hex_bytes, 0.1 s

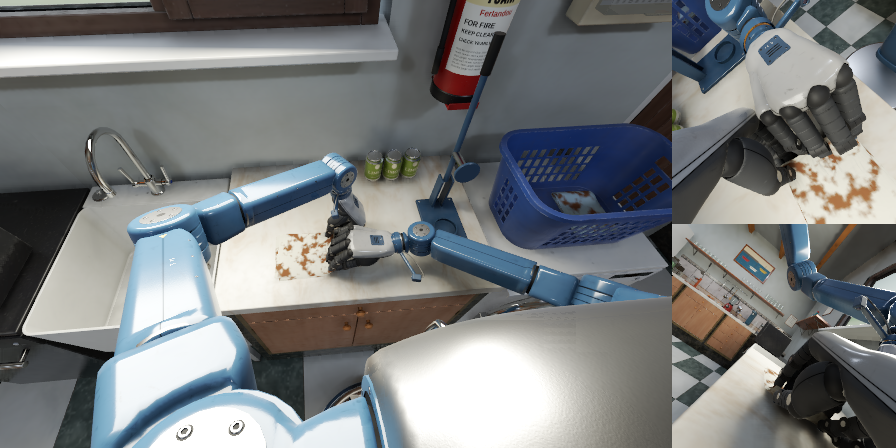R 1 859 430, -68 74 -5, -73 -68 -6, 1, tips 21 55 177, 29 78 178, 6 76 178, -18 74 173, -40 76 155. L -7 860 548, -50 86 -5, -86 -50 -7, 1, tips 22 -53 177, 31 -76 179, 6 -74 178, -18 -73 173, -40 -76 155. Camera 1791, 0 82 57, 100 0 0

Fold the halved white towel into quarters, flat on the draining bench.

7FD8127F6800800800DF27F079F81480D83D80B8078378097F385F80C7FE8448067FF8127EC800800800DC77FE85D8168007E47F38087D07FB80980E7FF7FC7D0804
